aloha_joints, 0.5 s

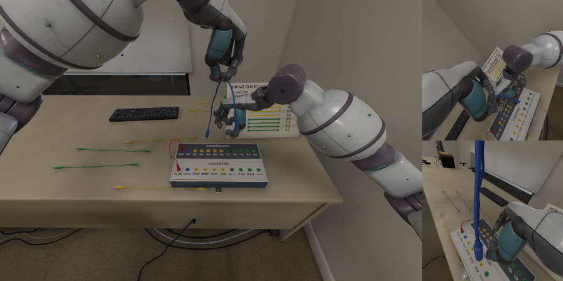R joints 79 43 -43 118 72 -75 32, 650 -46 249, -21 30 -93, 83 56 0, 12, tips 24 35 133, 26 81 135, 8 54 93. L joints 115 32 -57 120 74 -94 47, 608 -34 460, 0 -1 -100, -82 58 0, 0, tips 24 -47 134, 29 -63 135, 9 -56 78. Torso joints 414. Base. Head 0 45. Camera 225 0 628, 71 0 -71, 0 -100 0
[2.012, 0.554, -0.995, 2.101, 1.293, -1.643, 0.829, 0.00, 0.024, -0.047, 0.134, 0.029, -0.063, 0.135, 0.009, -0.056, 0.078, 1.384, 0.750, -0.756, 2.063, 1.254, -1.304, 0.564, 0.10, 0.024, 0.035, 0.133, 0.026, 0.081, 0.135, 0.008, 0.054, 0.093, 0.414, 0.000, 0.000, 0.000, -0.001, 0.787]

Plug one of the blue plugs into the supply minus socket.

[2.011, 0.555, -0.994, 2.101, 1.293, -1.643, 0.828, 0.00, 0.025, -0.052, 0.131, 0.029, -0.059, 0.133, 0.009, -0.056, 0.078, 1.383, 0.747, -0.757, 2.065, 1.251, -1.303, 0.567, 0.10, 0.024, 0.036, 0.133, 0.026, 0.081, 0.135, 0.008, 0.055, 0.092, 0.414, 0.000, 0.000, 0.000, 0.000, 0.787]
